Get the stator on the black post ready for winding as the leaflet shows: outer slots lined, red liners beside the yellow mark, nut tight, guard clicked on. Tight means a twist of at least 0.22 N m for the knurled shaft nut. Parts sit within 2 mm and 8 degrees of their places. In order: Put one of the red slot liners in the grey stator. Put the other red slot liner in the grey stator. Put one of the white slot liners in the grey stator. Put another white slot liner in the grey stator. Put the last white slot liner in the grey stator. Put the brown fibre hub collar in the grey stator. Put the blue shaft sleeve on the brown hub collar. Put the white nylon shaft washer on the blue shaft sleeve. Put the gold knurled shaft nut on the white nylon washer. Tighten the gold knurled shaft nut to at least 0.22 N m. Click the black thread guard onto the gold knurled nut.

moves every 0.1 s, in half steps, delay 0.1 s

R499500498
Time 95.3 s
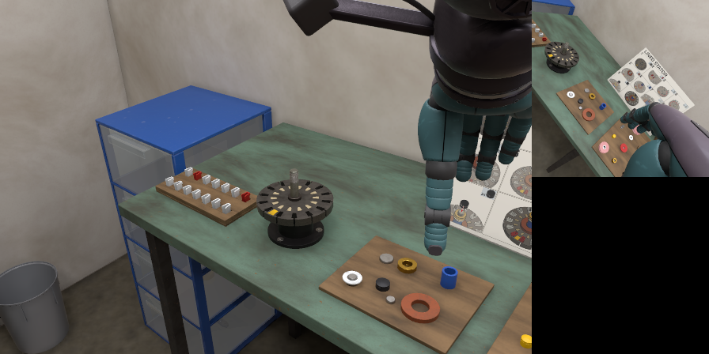C529 R532555336500600500540500592096t515488623i521606624m504606625r487607622l472604602e453461280

B502502499
B507507496
B514514491
B522521486
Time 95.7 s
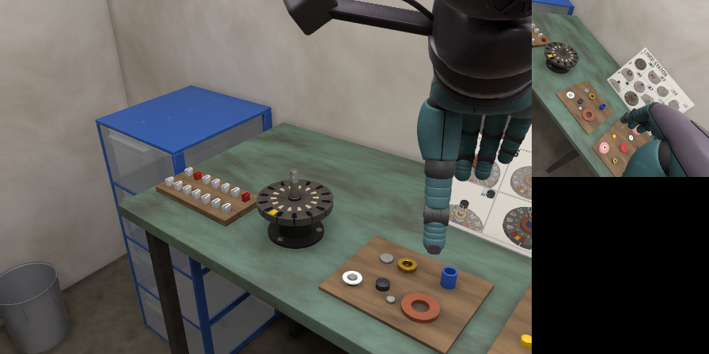C529 R532555337500600500541500591096t515488623i521606624m504606625r487607622l472604602e453461281

B529528482
B535533479
B540538476
B544541473
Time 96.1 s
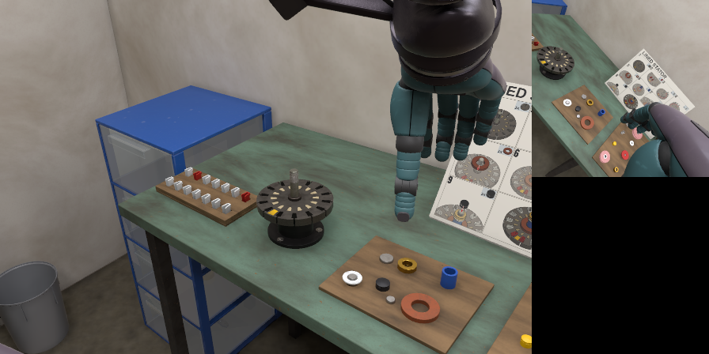C529 R530555349500600500546500589096t515488623i521606624m504606625r487607622l472604602e448461295

B547545471
B550547469
B551548468
B551547469
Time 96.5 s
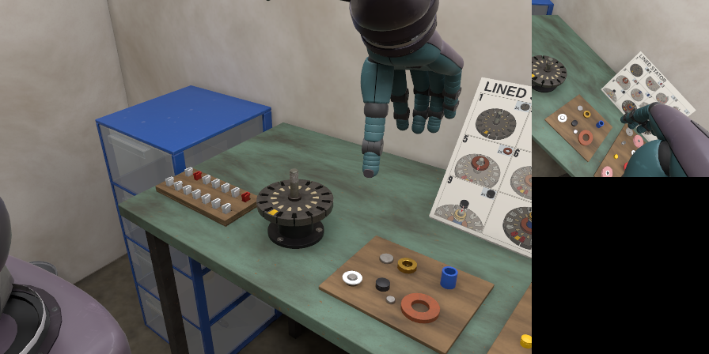C529 R527555367500600500553500585096t515488623i521606624m504606625r487607622l472604602e442461320

B550547470
B548545471
B544542472
B540538475
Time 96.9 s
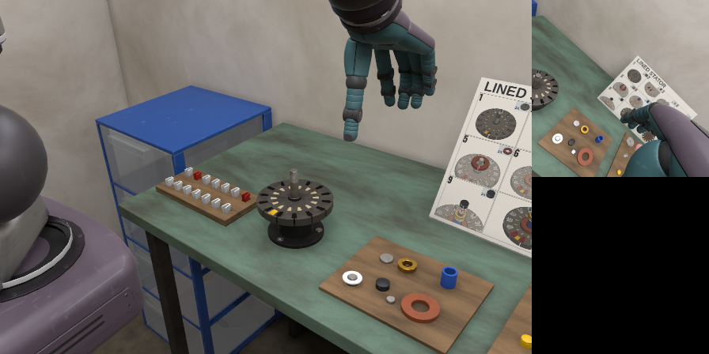C529 R527555387500600500561500580096t515488623i521606624m504606625r487607622l472604602e438461348

B535533478
B529528482
B523522486
B516515490
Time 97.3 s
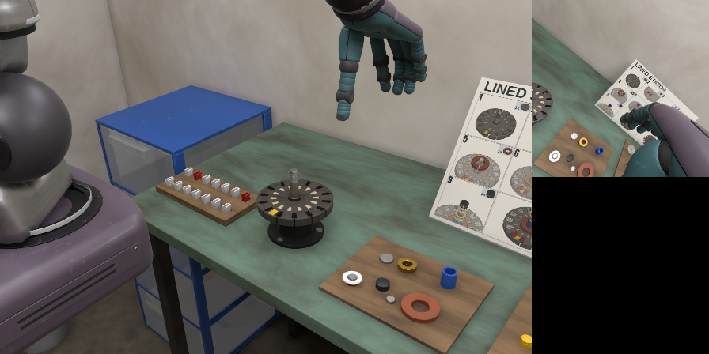C529 R528555400500600500565500576096t515488623i521606624m504606625r487607622l472604602e436461368

B508508495
hold
hold
hold
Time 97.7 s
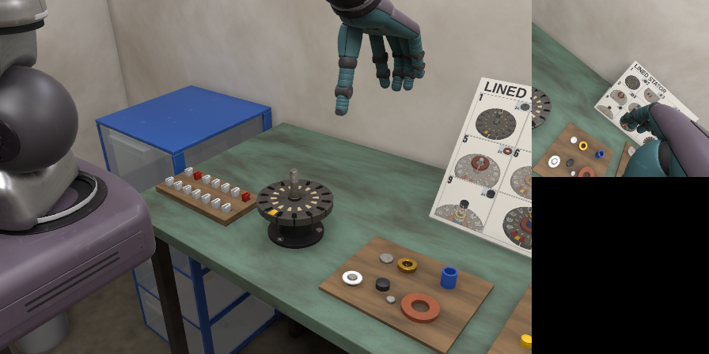C529 R528555402500600500566500575096t515488623i521606624m504606625r487607622l472604602e436461373

hold
hold
hold
hold
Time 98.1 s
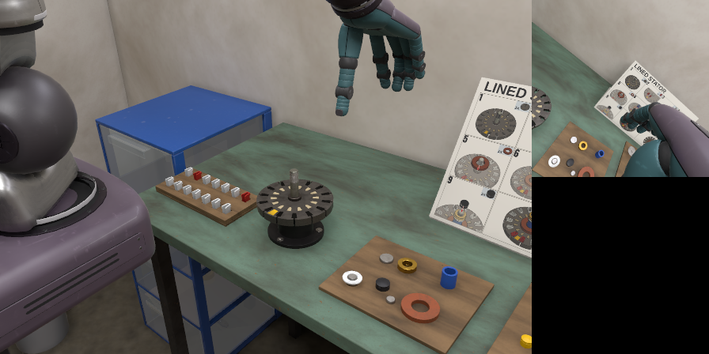C529 R528555402500600500566500575096t515488623i521606624m504606625r487607622l472604602e436461373

hold
Ri499500500m500493500r500499500
Ri497500500m500467494r500480501l501492504
Ri495500500m501444473r501448487l503463506
Ri495500500m502448457r502437457l507439486
Rm501471460r502457447l507445457
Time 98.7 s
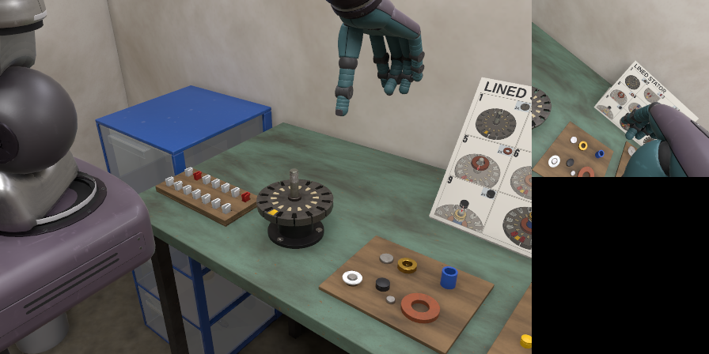C529 R528555402500600500566500575086t515488623i518605624m505573618r488583622l473592608e436461373

Rm501491478r502485460l504473453
Rm501497492r501498486l501496471
Rm500500494r500500498l500500493
Rt500502501i500496501r500500497l500500497
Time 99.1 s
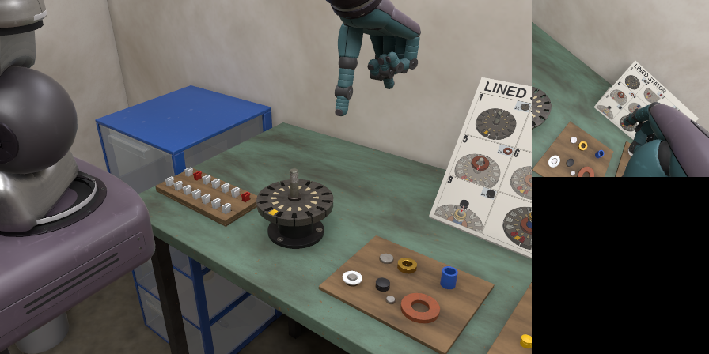C529 R528555402500600500566500575072t515488623i515605624m506543579r490540569l478539563e436461373

R489496515t500512502i500483502m500501497l500500498
R477490538t500512501i500483501
R459492569t500513500i500487500
R443498596t500508500i500489500
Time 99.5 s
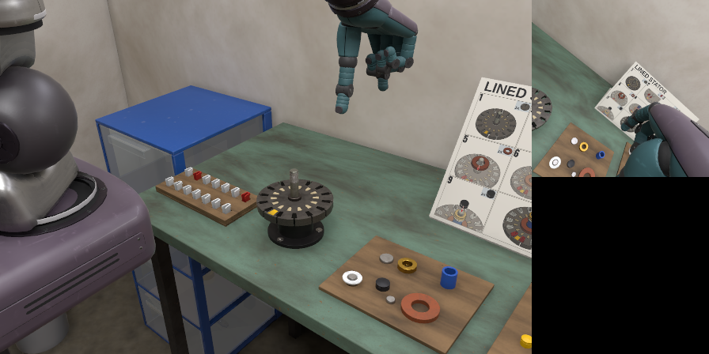C529 R527555404500600500566500575057t515495624i515591626m506544574r490540567l479539560e435460373

R433508615i500487500
R428516625t500503498i500487500
R426524626t500509500i500488500
R425532625t500511500i500495500
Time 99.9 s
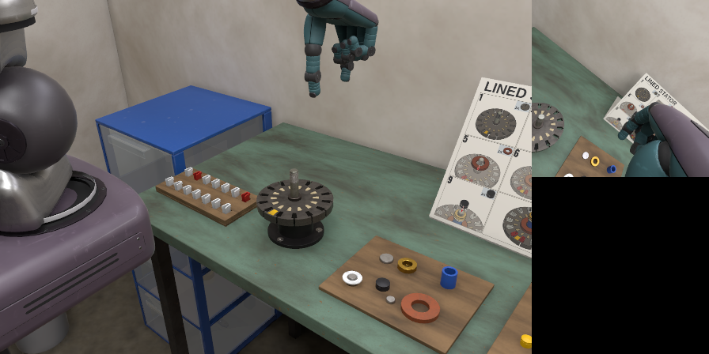C529 R518555421500600500566500575041t515504625i515576625m506544574r490540566l479539560e429460374

R425540622t500511500i500495500
R428548619t500510500
R432554614t500510500
R433560610t500504499i500494499r500500499
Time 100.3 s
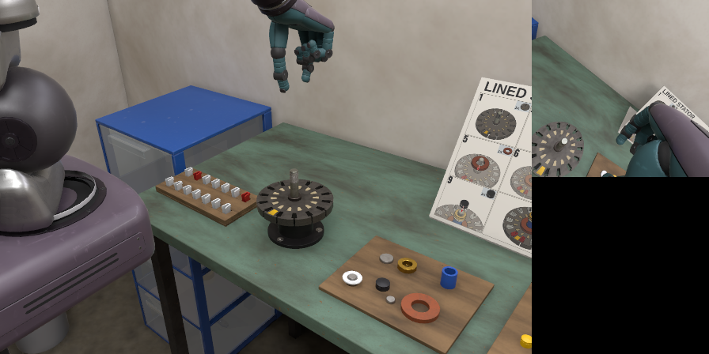C529 R506562441500600499566501575025t515517625i515570625m506544574r490540566l479539560e432460375

R437564602t500504500i500499500
R442566589t500509498i501491498m500500499l500500499
R449566578t500503500i500502500m500499500l501500500
R453572572t500507499i500494499m500500499l500500499
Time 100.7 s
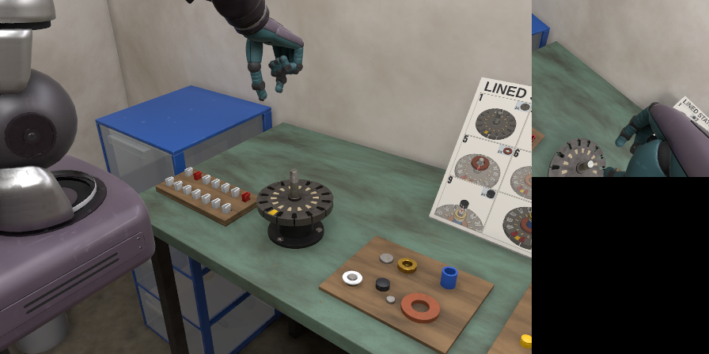C529 R496572458500600499566501575016t515524624i516566625m506544574r490540566l479539560e440461383

R458578568502502499500t500498501i499505501m500500501l500500501
R459586566
R461596565
R461608559
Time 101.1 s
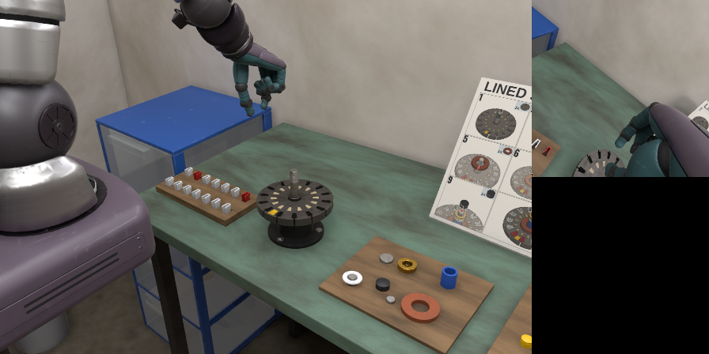C529 R489585469500600500567500574013t515527624i515566625m506543574r490540566l478539560e439465401

R466620553e437588657
R472630545e439604653
R479636537e444618643
R484638527e452626628
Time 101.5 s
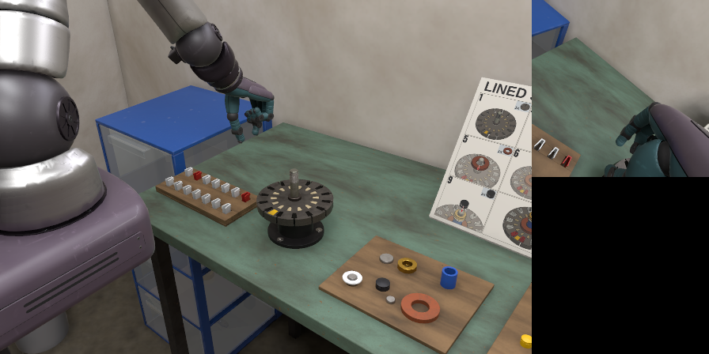C529 R483603479500600500567500574015t515526624i515568625m506543575r490540566l478539560e430478426

R487636519e459630612
R491620511e468620588
R494594505e478596564
R497564500e487566540
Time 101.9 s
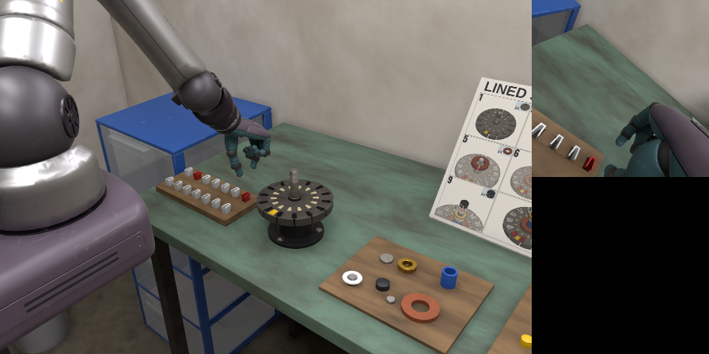C529 R481625484500600500567500574015t515526624i515568625m506543575r490540566l478539560e423498445

R499536498e493538522
Re493520511
hold
hold
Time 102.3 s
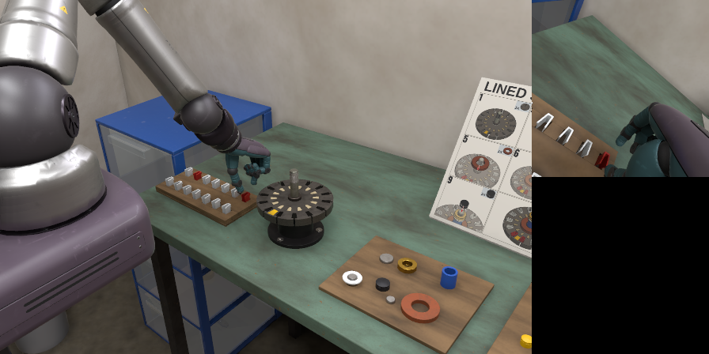C529 R481634484500600500567500574015t515526624i515568625m506543575r490540566l478539560e422506450

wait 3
R502498496
R500498494
hold
hold
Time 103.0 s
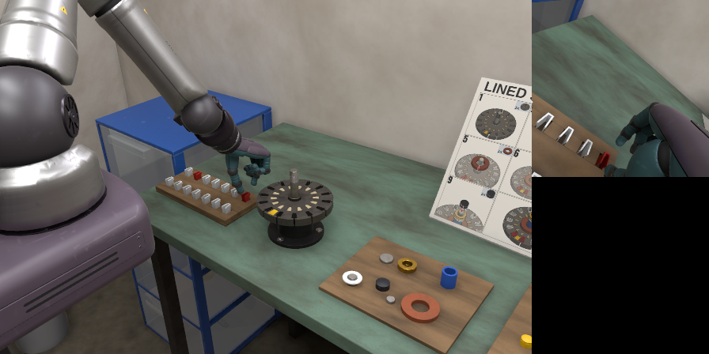C529 R481634484500600500567500574015t515526624i515568625m506543575r490540566l478539560e421506450

hold
R497510497500502500500
R495522497
R495530497
R497528497500502500500
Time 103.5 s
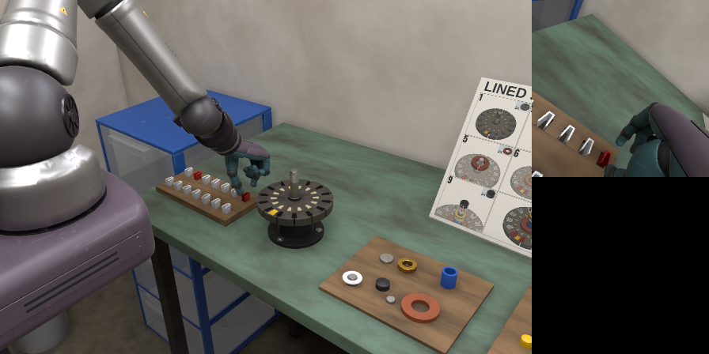C529 R480635483500600500567500574015t515526624i515568625m506543575r490540566l478539560e421508451

R499520496
R499512496
hold
hold
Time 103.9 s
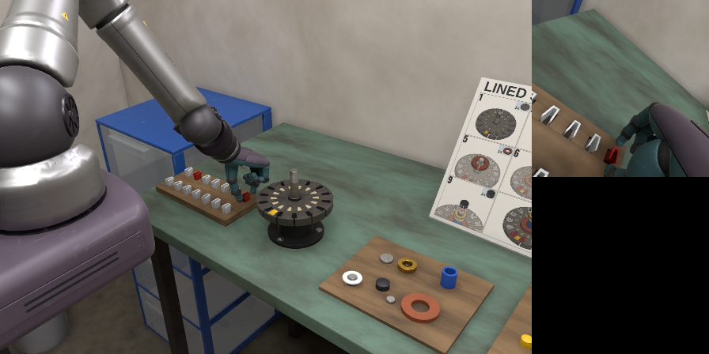C529 R480639483500600500568500573015t515526624i515568625m506543575r490540566l478539560e420512453

hold
hold
Rt500506500i500496500
hold
R500500497501502502500t500506500i500496500
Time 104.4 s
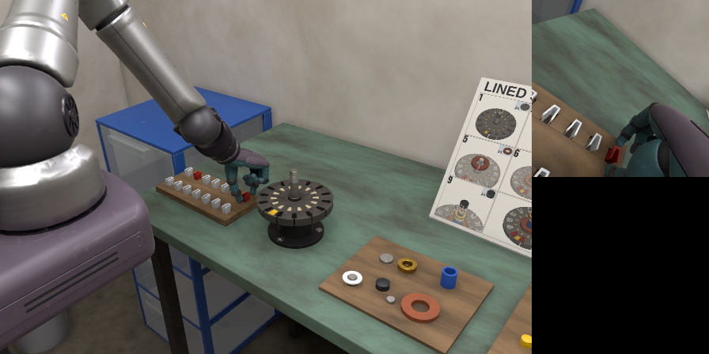C529 R480639483500600500568500573012t515528624i515566625m506543575r490540566l478539560e420512453

Rt499505500i500495500
hold
R500496497500502500500t500499500i500497500
R500478497t501505498i501495498m500500499l500500499
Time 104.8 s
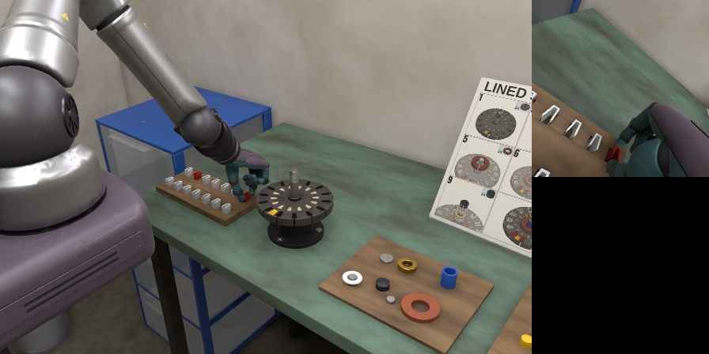C529 R480640483500600500569500573006t515533625i515563626m506543575r490540566l478539560e420512453

R502454496t502511497i502490497m500500497r500501498l501500497
R508420485498502501500t502516495i502487496r500500497
R517398467495506504500i502488496m500500497r500500497l501501497
R528396437491512508500i502486495m500500497r500500497l501501497
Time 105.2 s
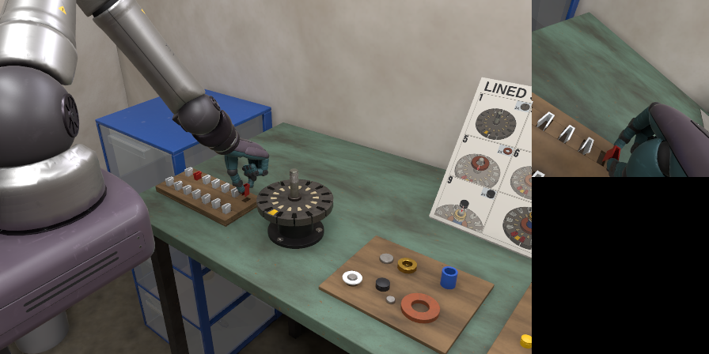C529 R480632483500600499569501572004t515534624i516561625m506544572r490540563l479539557e421506450

R537408411488516513500m500500497r500500497
R547432386485520516500m500500497r500500497l500500498
R552452374484522519500m500500497r500500497l500500498
R551476369483522520500
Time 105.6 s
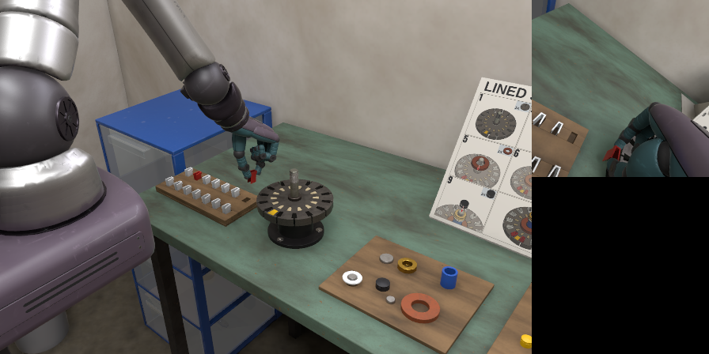C529 R485619471494600494574508566004t515534624i516561625m506544569r490540560l479540555e433487437

R548494377484520519500m500500497r500501497l500501498
R536510403488516513500
R525516434492512509500m500500497l500501498
R512516461
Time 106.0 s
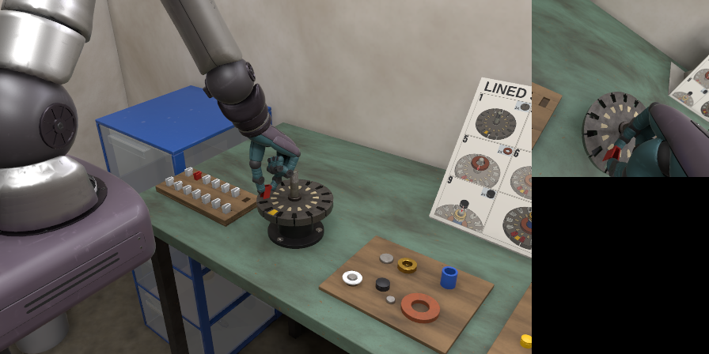C529 R493617450483598487580522555004t515534624i516561625m507544565r490541557l479541552e450479424

R506510479m500501498r499501499l500501499
hold
hold
R500500497r500502499
hold
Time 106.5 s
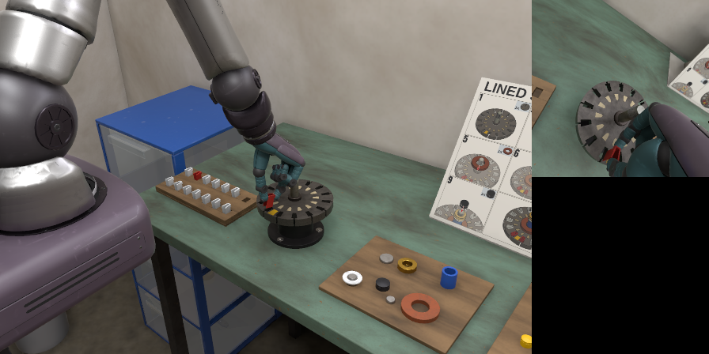C529 R494619446481597486581524553005t515534624i516561625m507545563r490543556l478542551e454480423

hold
R496502501500498500500
R491506502
R494510502
R498510501
R505508503
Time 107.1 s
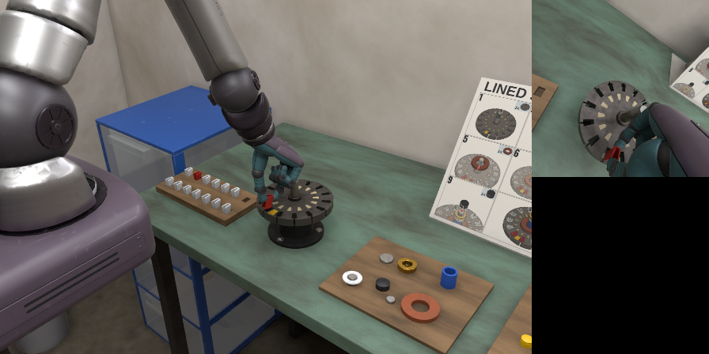C529 R493620447481597485581524554005t515534624i516561625m507545563r490543555l478542551e454481424

R508506503
R505504503503500497500
R503504500506500492500e462516535
R495504497513500484500
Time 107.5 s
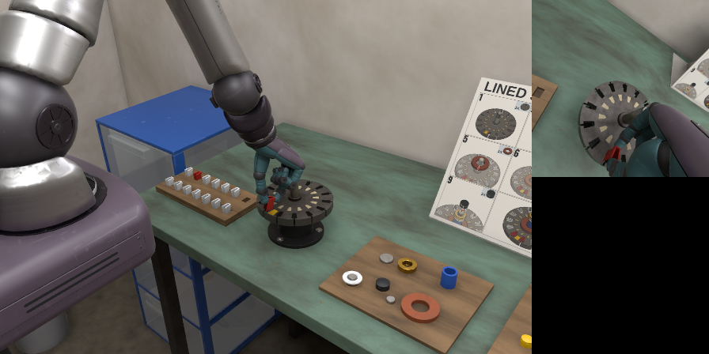C529 R494621448481597486581524554005t515534624i516561625m507545563r490543555l478542551e454482425

R489504493517500477500
R488504492519500473500
R491504489519500473500
R495506491515500477500
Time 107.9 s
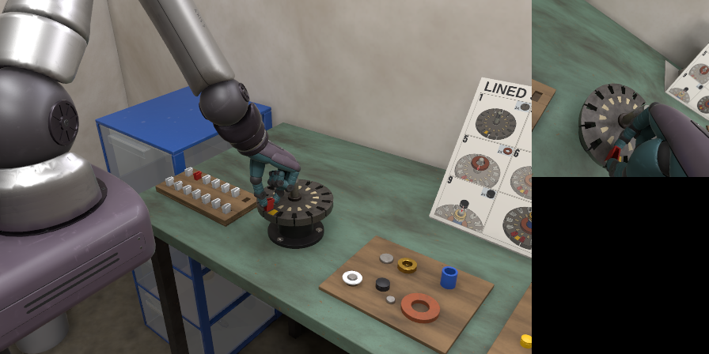C529 R493622448490599493583512555005t515534624i516561625m507545563r490543555l478542551e441488436

R496508493510500484500
hold
R499504496
hold
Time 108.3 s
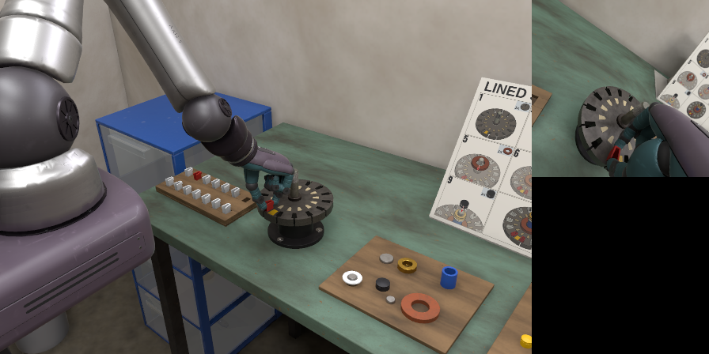C529 R493623447501600500583499556005t515534624i516561625m507545563r490543555l478542551e431495444

hold
hold
Rt501511497i501490497
R500498497500498500500t500504499i500497499
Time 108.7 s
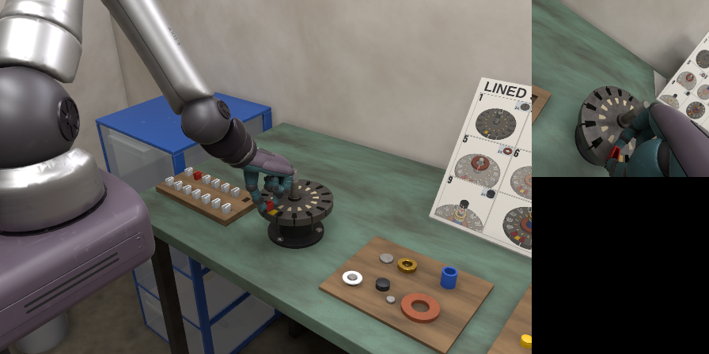C529 R493624447501600500583499555005t515534624i516561625m507545563r490543555l478542551e431496444

Rt500499500i500501500
R499496498t500497500i500503500
R495482504502498499500t500495500i500504500
R487466516t500492500i500506500m500498503r500498504l500498504
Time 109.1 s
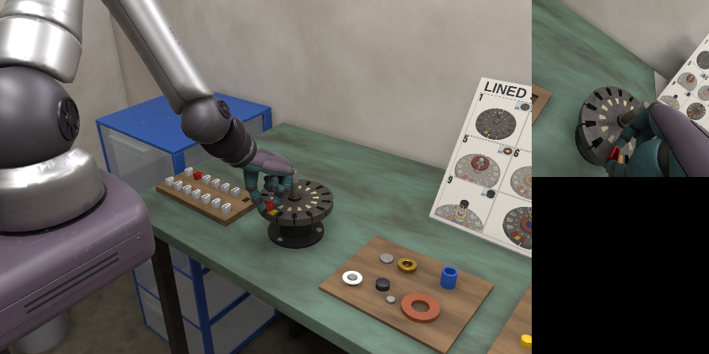C529 R493623447501600500583499556008t515531624i515564625m507545563r490543555l478542551e431496444

R467462544500494500500t500494500i500504500m500498505l500499503
R445466574500492500500t500497500m500499509r500498507l501498506e433468471
R430478597498490501500m500500506e422482480
R424486608500488500500m500501505r500500502l500500503e420494487
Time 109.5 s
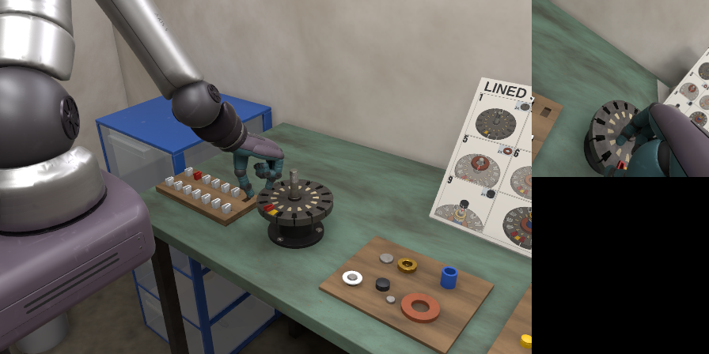C529 R489619453502600500581498558016t515525624i515568625m507543568r490541560l478540554e425490440

R422494609501488502500m500500502r500500502l500500502e430504492
R422500609501486502500m500500502r500499503l500500502e435512495
R421504610500488503500
R420508613498486501500r500500502
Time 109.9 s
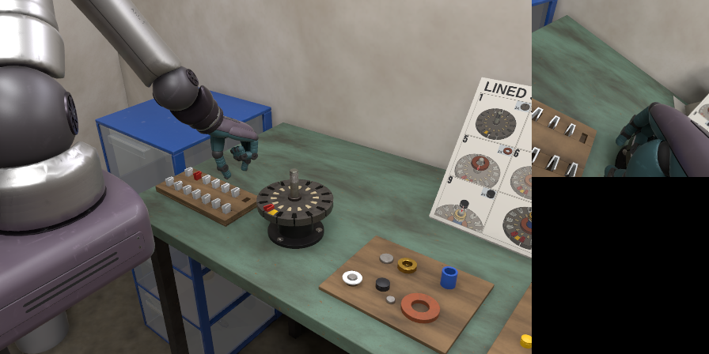C529 R477617471501600500577499563016t515525624i515569625m507543573r490541564l478539558e413490438

R420512613500488500500r500500501
R420516613500488500500
R422524612501488502500
R426534611501488502500
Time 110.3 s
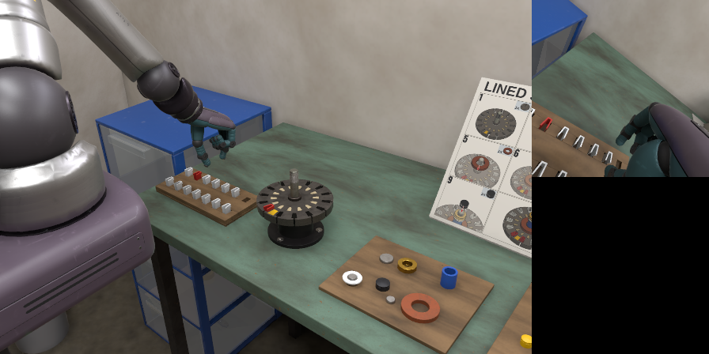C529 R462620492501600500572500569016t515525624i515569625m507543574r490540566l478539559e405495439

R433548600501488502500
R442558586500490500500
R459556559
R475550532
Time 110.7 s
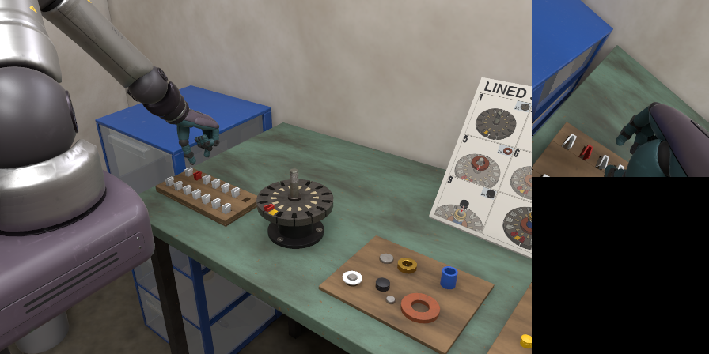C529 R452627508500600499568500574016t515525624i515568625m507543574r490540566l478539559e400504444

R489534512
hold
R499508498
hold
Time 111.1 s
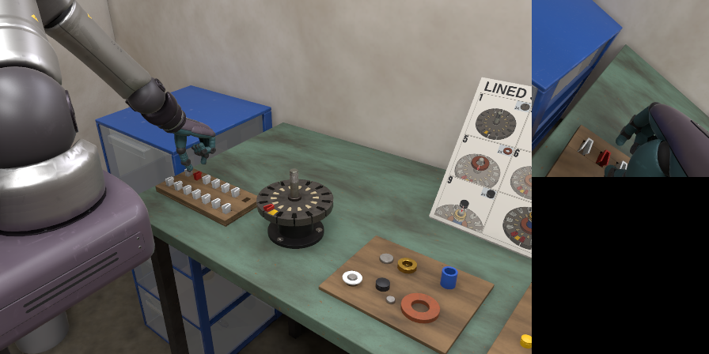C529 R449633511500600499567500574016t515525624i515568625m507543574r490540566l478539559e398511447

hold
hold
hold
R502510499
R500524500501502502500
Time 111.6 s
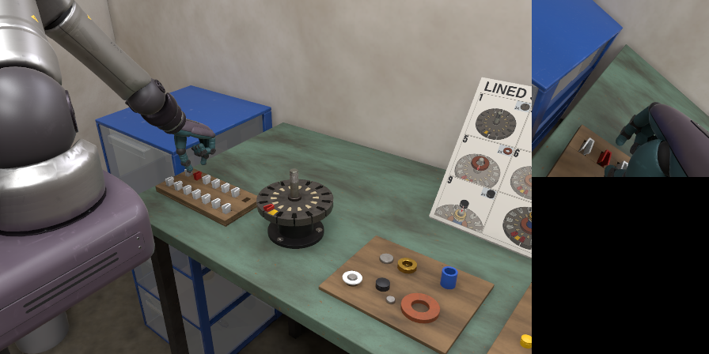C529 R449634511500600500567500574016t515525624i515568625m507543574r490540566l478539559e398512447

R500532500
R502530499
R502522496
R500512497
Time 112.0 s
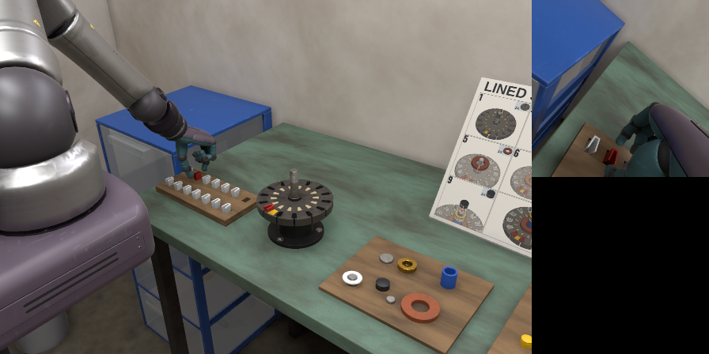C529 R449638511500600500568500574016t515525624i515568625m507543574r490540566l478539559e398516449

hold
R499502498
hold
hold
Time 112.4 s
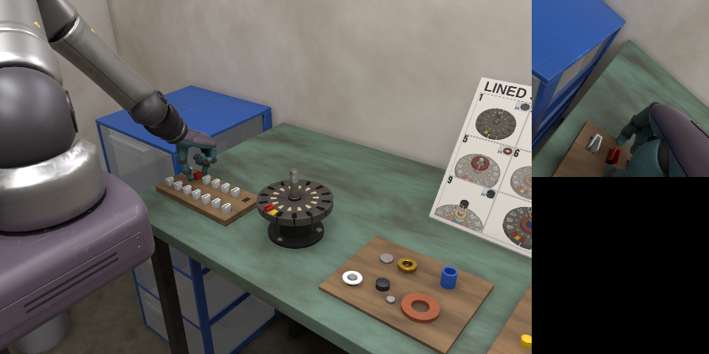C529 R449640512500600500568500573016t515525624i515568625m507543574r490540566l478539559e397517450

hold
Rt500505500i500496500
R500498497500498500500
Rt500505500i500496500
Rt500504500i500496500
